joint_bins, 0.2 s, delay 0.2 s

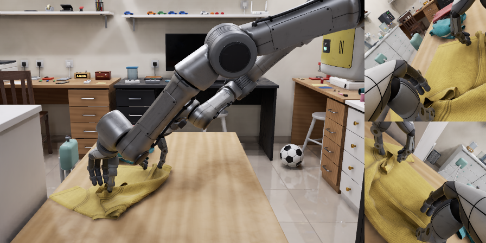R joints 39 28 -64 87 12 -66 73, 670 -94 791, 0 0 -100, 100 -1 -1, 33, tips 15 28 134, 25 76 135, 6 77 135, -11 77 131. L joints 76 17 -146 39 50 28 70, 791 76 796, 4 -6 -100, -56 83 -7, 35, tips 14 -25 134, 25 -75 135, 7 -77 135, -12 -76 131. Torso joints 804. Base. Camera 562 1057 1222, 1 -97 -24, -100 -1 0

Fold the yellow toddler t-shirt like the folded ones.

128 128 128 128 128 128 128 83 128 126 128 128 128 128 128 128 128 128 128 128 128 128 128 127 128 128 129 85 128 131 128 128 127 128 128 128 128 128 125 128 128 128 128 128
